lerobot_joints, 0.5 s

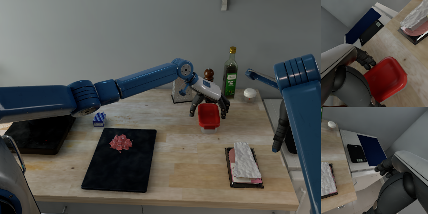R joints 74 49 -59 100 -124 83 -137, 832 -293 347, 0 0 -100, 100 0 0, 136, tips 21 -15 175, 30 148 177, 6 149 178, -18 150 173, -40 147 146. L joints 60 13 -39 44 55 -59 -36, 1006 166 68, 7 8 -99, -71 70 0, 126, tips 21 7 177, 34 -140 178, 9 -140 178, -14 -57 93, -30 -55 84. Torso joints 540. Camera 151 -539 916, 51 63 -59, 76 -65 -4
{"right_j1.pos": 73.9, "right_j2.pos": 48.7, "right_j3.pos": -58.9, "right_j4.pos": 99.8, "right_j5.pos": -124.1, "right_j6.pos": 83.4, "right_j7.pos": -136.6, "right_grip.pos": 100, "right_thumb_x.pos": 21.3, "right_thumb_y.pos": -15.4, "right_thumb_z.pos": 175.3, "right_index_x.pos": 29.9, "right_index_y.pos": 148.5, "right_index_z.pos": 177.0, "right_middle_x.pos": 5.6, "right_middle_y.pos": 149.2, "right_middle_z.pos": 177.9, "right_ring_x.pos": -17.8, "right_ring_y.pos": 149.7, "right_ring_z.pos": 172.7, "right_little_x.pos": -39.9, "right_little_y.pos": 147.0, "right_little_z.pos": 145.9, "left_j1.pos": 59.9, "left_j2.pos": 13.3, "left_j3.pos": -39.0, "left_j4.pos": 43.7, "left_j5.pos": 54.6, "left_j6.pos": -58.8, "left_j7.pos": -35.8, "left_grip.pos": 92, "left_thumb_x.pos": 21.0, "left_thumb_y.pos": 6.9, "left_thumb_z.pos": 176.6, "left_index_x.pos": 34.0, "left_index_y.pos": -139.8, "left_index_z.pos": 178.1, "left_middle_x.pos": 9.1, "left_middle_y.pos": -140.0, "left_middle_z.pos": 178.0, "left_ring_x.pos": -13.8, "left_ring_y.pos": -57.0, "left_ring_z.pos": 93.3, "left_little_x.pos": -30.3, "left_little_y.pos": -55.0, "left_little_z.pos": 84.1, "t1.pos": 540.5}

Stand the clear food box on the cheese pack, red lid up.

{"right_j1.pos": 73.9, "right_j2.pos": 48.7, "right_j3.pos": -58.9, "right_j4.pos": 99.7, "right_j5.pos": -124.1, "right_j6.pos": 83.4, "right_j7.pos": -136.6, "right_grip.pos": 100, "right_thumb_x.pos": 21.2, "right_thumb_y.pos": -15.4, "right_thumb_z.pos": 175.3, "right_index_x.pos": 30.0, "right_index_y.pos": 148.4, "right_index_z.pos": 177.0, "right_middle_x.pos": 5.6, "right_middle_y.pos": 149.1, "right_middle_z.pos": 178.0, "right_ring_x.pos": -17.8, "right_ring_y.pos": 149.7, "right_ring_z.pos": 172.7, "right_little_x.pos": -39.9, "right_little_y.pos": 147.0, "right_little_z.pos": 145.9, "left_j1.pos": 59.9, "left_j2.pos": 13.4, "left_j3.pos": -39.0, "left_j4.pos": 43.7, "left_j5.pos": 54.6, "left_j6.pos": -58.8, "left_j7.pos": -35.9, "left_grip.pos": 74, "left_thumb_x.pos": 21.3, "left_thumb_y.pos": -6.5, "left_thumb_z.pos": 176.8, "left_index_x.pos": 33.9, "left_index_y.pos": -126.0, "left_index_z.pos": 178.2, "left_middle_x.pos": 9.1, "left_middle_y.pos": -125.8, "left_middle_z.pos": 177.9, "left_ring_x.pos": -13.8, "left_ring_y.pos": -57.0, "left_ring_z.pos": 93.3, "left_little_x.pos": -30.1, "left_little_y.pos": -55.3, "left_little_z.pos": 83.8, "t1.pos": 540.5}
